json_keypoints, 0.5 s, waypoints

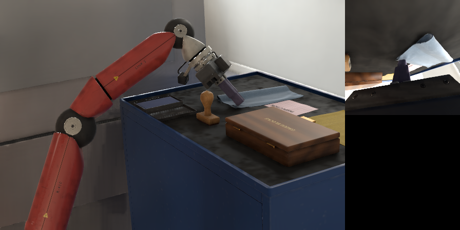R 419 -425 981, 0 -65 -76, 100 0 0, 0. Camera -946 -713 1412, 90 31 -32, 30 -95 -7
{"arm": {"points": [418.7, -346.8, 1072.3, 408.8, -424.9, 981.1, 428.8, -424.8, 981.1]}}

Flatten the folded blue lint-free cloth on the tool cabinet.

{"arm": {"points": [417.2, -346.6, 1066.4, 407.2, -424.6, 975.3, 427.2, -424.5, 975.2]}}
